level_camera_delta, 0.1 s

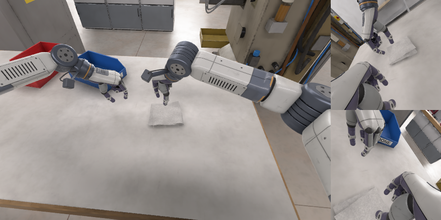R -15 427 456, 2 100 -8, -52 8 85, 24, tips 15 20 125, 15 74 125, 6 44 74, -10 40 66, -21 39 59. L -183 436 468, 14 99 3, -96 15 -23, 20, tips 15 -22 125, 15 -71 126, 6 -43 74, -10 -40 66, -21 -39 59. Base. Camera 488, 0 73 68, 100 0 0

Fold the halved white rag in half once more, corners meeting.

R501504504502470502501t501500500i500500500m500500499r500500500l500500500 L500500500500500500499t500500500i500500500m500500500r500500500l500500500 B500500500
